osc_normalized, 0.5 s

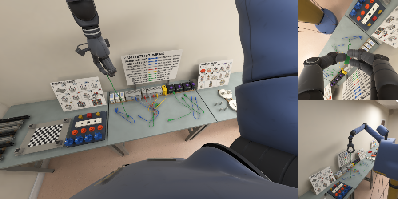R 593 102 552, 0 1 -100, 83 56 0, 3, tips 0 -16 160, 15 6 158, -15 13 161. Base. Head -12 52. Camera 130 -19 880, 60 -13 -79, -21 -98 0

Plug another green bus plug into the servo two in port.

[-0.011, 0.008, 0.248, -0.005, -0.004, -0.094, 1.00, 0.000, 0.000, 0.000, 0.000, 0.000, 0.000, 0.000, 0.000, 0.000, 0.000, 0.000, 0.000, 0.000, 0.000]
